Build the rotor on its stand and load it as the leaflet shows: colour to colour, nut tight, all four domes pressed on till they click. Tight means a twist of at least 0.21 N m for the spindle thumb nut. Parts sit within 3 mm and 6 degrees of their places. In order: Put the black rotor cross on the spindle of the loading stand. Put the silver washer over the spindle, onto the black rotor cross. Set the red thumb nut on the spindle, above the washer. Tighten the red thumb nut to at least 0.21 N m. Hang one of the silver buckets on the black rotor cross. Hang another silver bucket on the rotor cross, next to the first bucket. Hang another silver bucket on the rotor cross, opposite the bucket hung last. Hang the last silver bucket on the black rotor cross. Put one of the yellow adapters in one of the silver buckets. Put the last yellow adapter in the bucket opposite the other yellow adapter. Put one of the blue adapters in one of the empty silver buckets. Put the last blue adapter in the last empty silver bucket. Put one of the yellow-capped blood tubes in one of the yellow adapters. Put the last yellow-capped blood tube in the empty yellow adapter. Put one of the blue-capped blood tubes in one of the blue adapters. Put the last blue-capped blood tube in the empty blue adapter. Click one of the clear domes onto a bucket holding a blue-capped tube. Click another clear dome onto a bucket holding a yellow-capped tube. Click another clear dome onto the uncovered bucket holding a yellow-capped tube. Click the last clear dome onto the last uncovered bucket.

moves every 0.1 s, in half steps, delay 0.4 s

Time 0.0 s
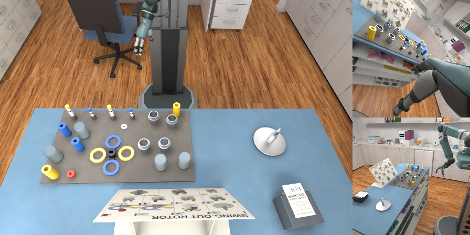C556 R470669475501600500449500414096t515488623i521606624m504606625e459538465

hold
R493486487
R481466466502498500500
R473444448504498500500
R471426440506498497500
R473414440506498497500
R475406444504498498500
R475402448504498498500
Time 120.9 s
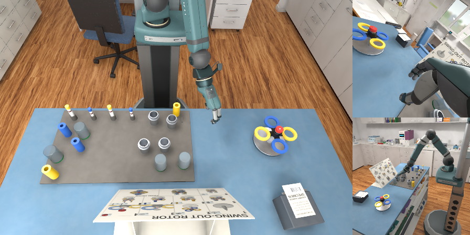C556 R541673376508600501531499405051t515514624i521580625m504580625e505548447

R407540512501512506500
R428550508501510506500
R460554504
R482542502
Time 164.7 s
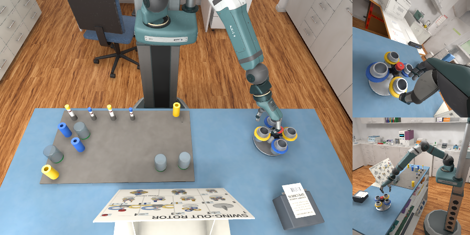C556 R598674365502600497565497424051t516514625i521580626m504580625e531571439

R403514535504510504500
R401518535504512504500
R401518535504512504500
R401516535504514504500
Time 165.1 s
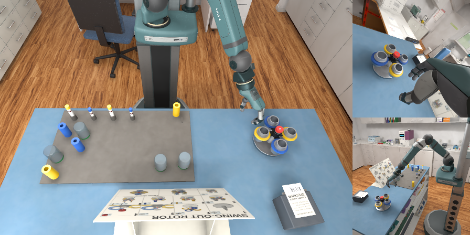C556 R579669372500600500560500420051t516514625i521580626m504580625e521557445

R401516535504514504500
R401516535504514504500
R401516533504516504500
R401516533506518503500
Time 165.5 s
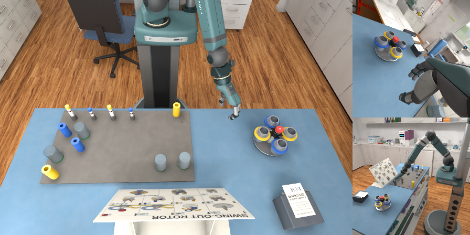C556 R558672381499600502552503415051t516514625i521580626m504580625e513550449

R401516533504518502500
R401516533504520502500
R403518533504520502500
R408522530504520504500
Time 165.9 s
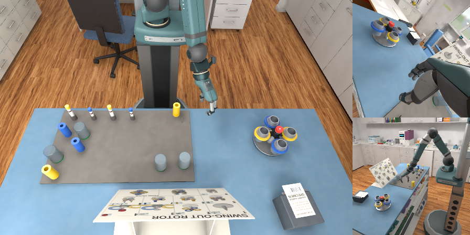C556 R537675389498600505542506409051t516514625i521580626m504580625e505546451

R432528522504514502500
R459530512502508502500
R480520504
hold
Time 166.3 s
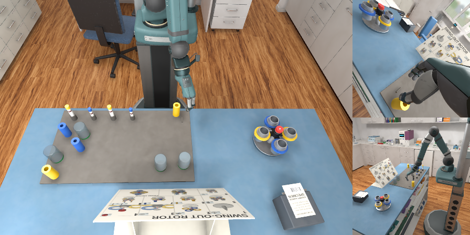C556 R517679397498600508528509404051t516514625i521580626m504580625e498543452

hold
hold
hold
hold
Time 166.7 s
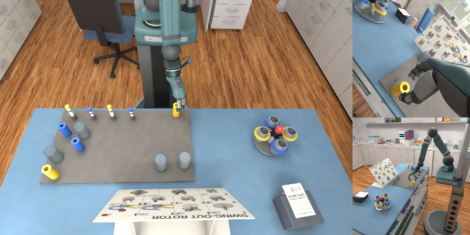C556 R510684400498599510523510403051t516514625i521580626m504580625e495545449

R498514498t500504500i500498500m500499500
R500528498t500509499i500495499m500497499
R500530498t500504500i500498500m500498500
R500526500t500508498i500494499m500496499
R500514500t499497500i501500500m500499500
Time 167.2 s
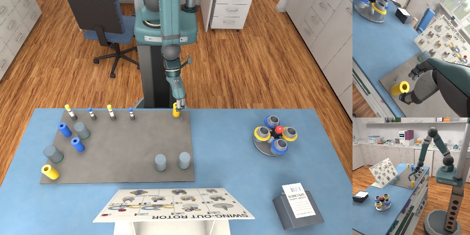C556 R510684400497599510523510403051t516514625i521580626m504580625e495545449

Ri500501500
hold
Ri500501500
Rt500506500i500494500m500495500
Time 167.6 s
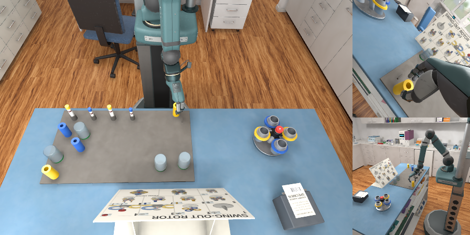C556 R510690399497599510523511403038t516522624i521574625m504576625e496549443

Rt500512500i500488500m500489500
Rm500489500
Rt501504499i500498499m500499500
Rt501508498i500497498m500502499
Rt502513497i500493498m500500499
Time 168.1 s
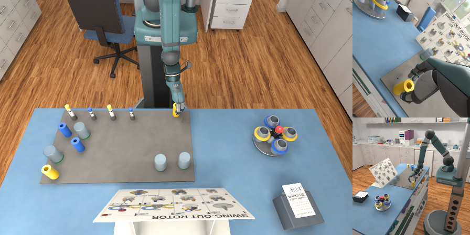C556 R510690399497599510523510403042t515518624i521575625m504575625e496550442

Rt501512497m500497499
Rt501510498i499491498m500496499
R500494500t501507498i499492498
R500482500
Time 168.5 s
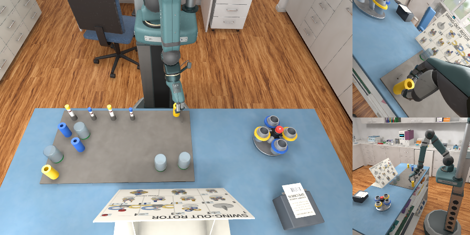C556 R510690399497599510523510403029t515525624i521569625m504570625e496550442

R498468500i500493499m500498500
R498460500
R500462500
R500476500
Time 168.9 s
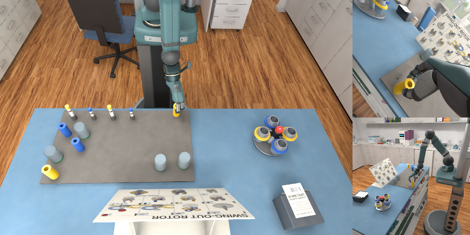C556 R510690399497599510523510403028t515526624i521569625m504569625e496550443

hold
hold
hold
R520482494500496500500
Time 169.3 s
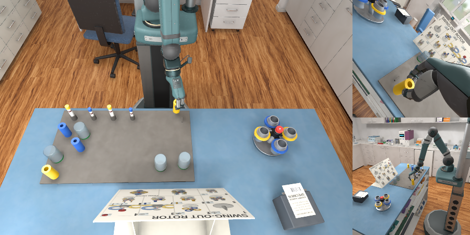C556 R510683399497599510523510403028t515526624i521568625m504569625e494544450

R541464486500490500500
R566462476498484500500
R587470468498480500500
R599478463498480498500
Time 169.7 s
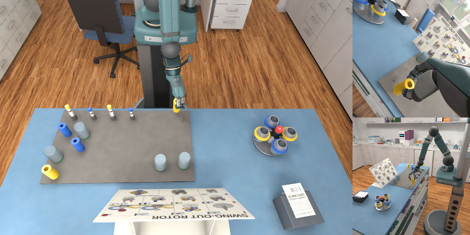C556 R510682399497599510523510403028t515526624i521568625m504569625e494544451

R601482465498480498500t501510498i499493498m500497499
R601484465498480498500t501511498i499492498
R601486467498482498500t501512497i499491497m500496498
R601486465498484498500
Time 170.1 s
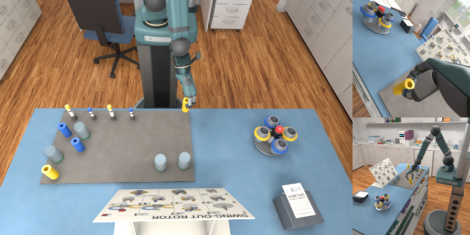C556 R522674394496600509533510406028t515526624i521568625m504569625e498542455

R601484465498484498500t501513497i500490498m501496499
R601484467498484498500
R601484467498486498500
R599486465498488498500
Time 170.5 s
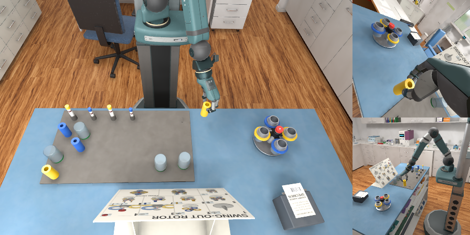C556 R544671386495600507546508412027t515526624i521568625m504569625e505545452

R599486465496488498500
R599484465496488496500
R599486467496490498500
R597488467498490498500
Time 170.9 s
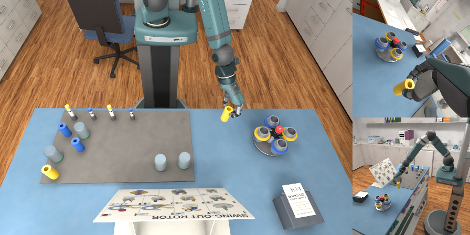C556 R565668377495600505556507418027t514526624i521567625m505569625e514551449

R593490467498490498500
R570500474
R545510484498496498500
R521508492
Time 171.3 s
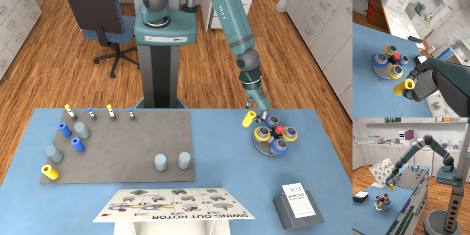C556 R586665369495600503563505423027t514526624i521567625m505569625e523560444

Rt502511498i499492498
R500500502498500498500t502509498i499494498m500497499
hold
hold
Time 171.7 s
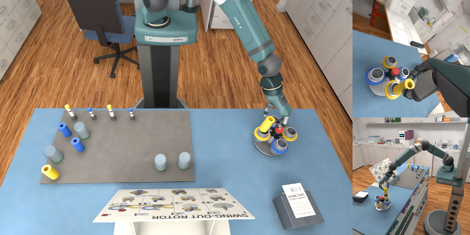C556 R602665363495600502567505426027t514526624i521567625m505569625e531570440

R500502500
R498506502
R498512502
R500516500
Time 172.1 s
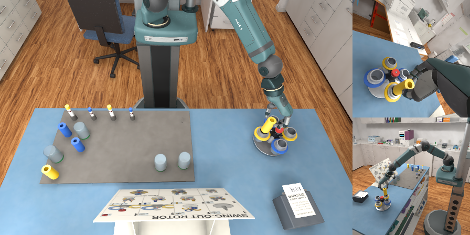C556 R603665363496600501568503427027t515526624i521568625m505568625e531570440

hold
hold
hold
hold
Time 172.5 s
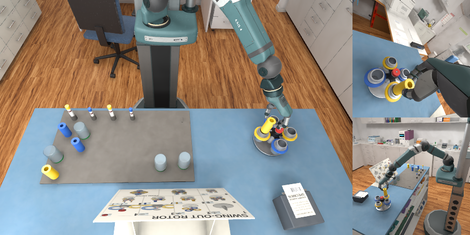C556 R603666363496600501568503427027t515526624i521568625m505568625e531571440

hold
R500522500
R498542500
R500552500
R500550500
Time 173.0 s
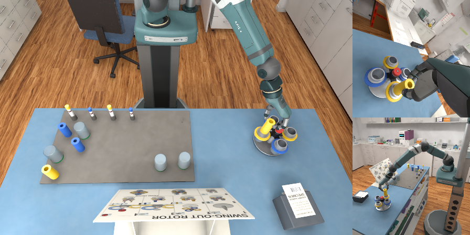C556 R603668363496600501568503427027t515526624i521568625m505568625e532571440

R500540500
R498530500
R498516500
R500504500
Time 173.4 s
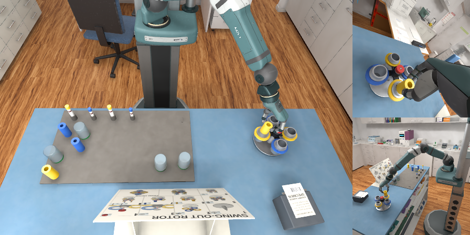C556 R603675363496600501568504427027t515526624i521568625m505568625e533575438

hold
hold
Rt501505499i500497499m500499499
Rt500501500i500500501m500500501
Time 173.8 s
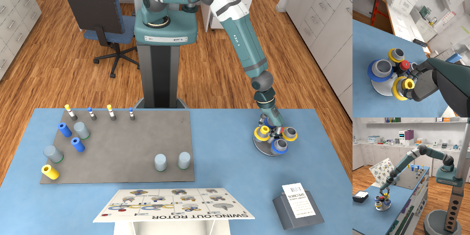C556 R603682363496600501568503427027t515526624i521568625m505568625e534579436

Rt500498500i500502500m500502500
Rt500496500i500504500m500504500
Rt500493500i500507499m500508500
Ri500506500m500508500
Rm500504500
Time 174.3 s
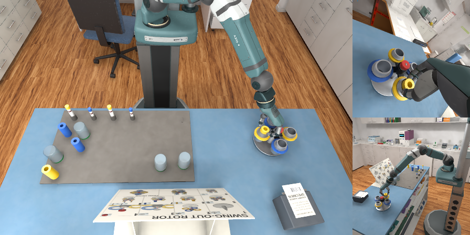C556 R603682363496600501568503427029t515525624i521569625m504569625e534579436

hold
R498482500
R494452501
R478428496500504500500
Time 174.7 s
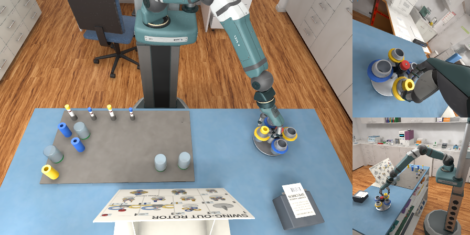C556 R603682363496600501568503427042t515519624i521575625m504576625e534579436

R453420490500508500500
R428430484500512500500
R408454482500514500500
R396478479500516500500
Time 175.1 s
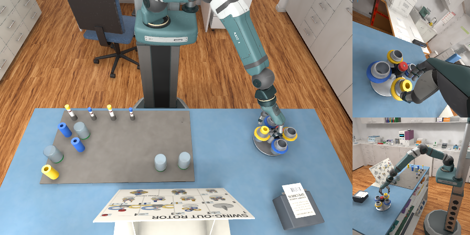C556 R602678363496600501568503427044t515518624i521576625m504577625e533576437

R392496478502518500500
R389506476502518500500
R387510476500518502500
R387510476500518500500
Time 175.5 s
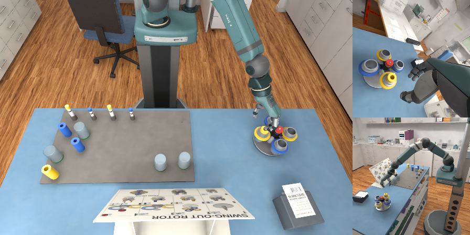C556 R588663361497600501562502421044t515518624i521576625m504577625e524563441

R389510476500520500500
R389510476500520500500
R387510476500520500500
R387510476500520500500
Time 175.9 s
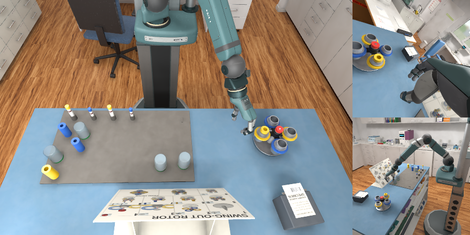C556 R565664356497600501550503414044t515518624i521576625m504577625e514557440

R388510478500520500500
R385510476500522500500
R385510476500522500500
R388512478500520500500
